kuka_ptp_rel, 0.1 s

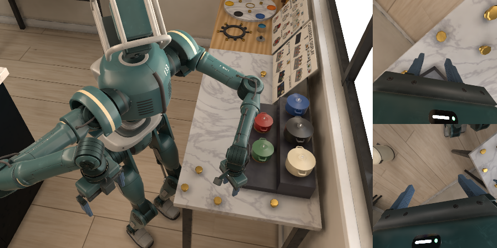R joints 43 92 -10 126 -67 115 -140, 275 -381 379, 0 0 -100, 0 100 0, 110. L joints 76 16 -92 84 77 -83 137, 466 22 106, 0 0 -100, -93 38 0, 52. Torso joints 456. Base. Camera 737 -598 1216, -41 52 -75, 78 63 1

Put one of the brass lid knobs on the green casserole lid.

L: PTP_REL {A1 -1.21, A2 -1.44, A3 -0.50, A4 -0.56, A5 -1.16, A6 0.54, A7 2.59}
